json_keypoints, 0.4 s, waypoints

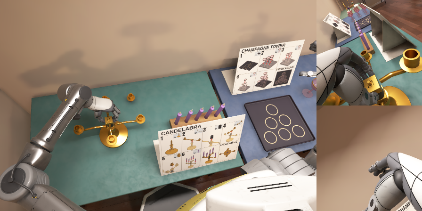R 316 -593 558, 86 51 -11, 51 -80 30, 104, tips 9 -10 133, 25 112 135, 7 113 135, -11 113 131. L 598 128 208, -18 4 -98, 25 97 -1, 32, tips 15 -26 134, 26 -75 135, 7 -75 135, -11 -46 60. Base. Camera 185 171 1123, 36 -28 -89, -50 -86 7
{"right": {"points": [213.7, -653.8, 571.8, 284.5, -543.5, 539.4, 348.2, -642.8, 576.7], "thumb": [8.8, -9.9, 133.1], "index": [24.9, 112.2, 134.9], "middle": [6.5, 112.7, 135.3], "ring": [-11.4, 113.1, 131.3]}, "left": {"points": [619.9, 122.6, 326.1, 604.4, 152.9, 208.1, 591.2, 102.3, 208.4], "thumb": [14.6, -26.4, 133.9], "index": [26.0, -74.8, 135.1], "middle": [7.5, -75.0, 135.3], "ring": [-11.1, -46.4, 59.9]}, "base": [0.0, 0.0, 0.000]}

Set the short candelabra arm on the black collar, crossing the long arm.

{"right": {"points": [213.6, -653.8, 571.9, 284.4, -543.5, 539.5, 348.0, -642.8, 576.9]}, "left": {"points": [619.6, 122.7, 325.8, 607.1, 162.9, 207.6, 588.3, 92.2, 208.2], "thumb": [12.4, -15.0, 133.6], "index": [26.0, -86.7, 135.1], "middle": [7.0, -86.0, 135.3], "ring": [-11.0, -45.2, 66.6]}, "base": [0.0, -0.4, 0.000]}
